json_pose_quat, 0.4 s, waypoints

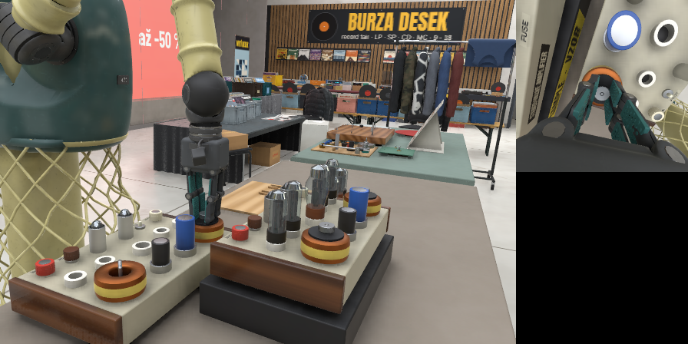R 641 -402 126, 0 0 -100, -100 7 0, 21. Base. Camera 941 -1130 409, -25 94 -25, 96 27 4
{"arm": {"position": [0.641, -0.402, 0.126], "rotation": [0.002, -0.681, 0.732, -0.001], "gripper": 0.021}, "base": [0.000, 0.000, 0.000]}

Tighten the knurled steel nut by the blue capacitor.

{"arm": {"position": [0.640, -0.401, 0.127], "rotation": [0.001, -0.302, 0.953, 0.000], "gripper": 0.000}}
